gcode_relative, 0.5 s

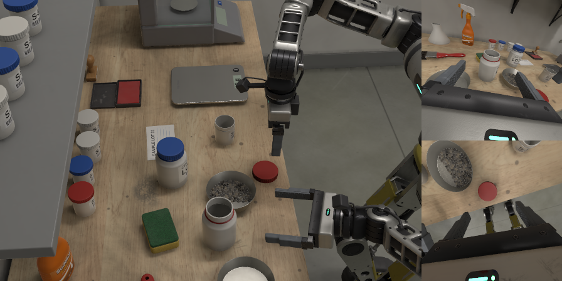R 426 -29 1028, 0 0 -100, -11 -99 0, 100. L 457 206 1025, 94 -30 -15, -30 -95 0, 110. Camera 629 915 1959, -4 -71 -71, -100 6 -1

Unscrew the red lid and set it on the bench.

M2
